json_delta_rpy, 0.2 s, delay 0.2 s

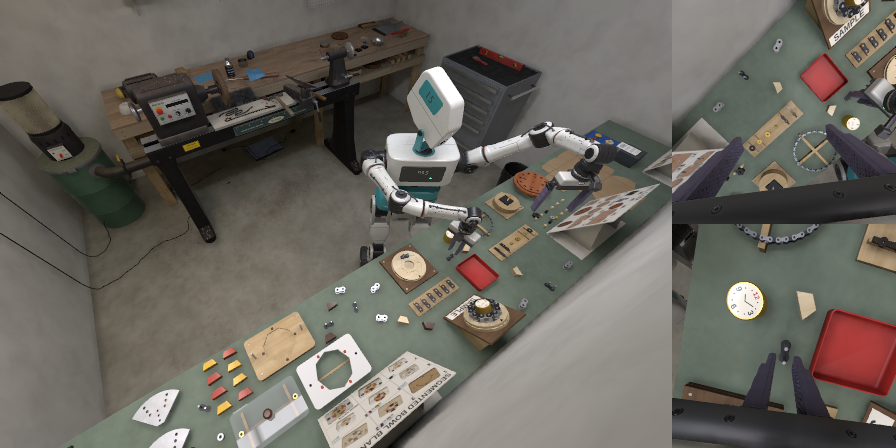R 408 166 931, -1 1 -100, 75 66 0, 26. L 409 446 1247, 0 0 -100, 0 -100 0, 128. Base. Camera 1167 -365 2095, -61 -3 -79, -3 100 -1

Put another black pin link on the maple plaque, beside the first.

{"right": {"position": {"x": 0.0, "y": 0.5, "z": -13.7}, "rotation": {"roll": 1.0, "pitch": 1.4, "yaw": 0.0}}}
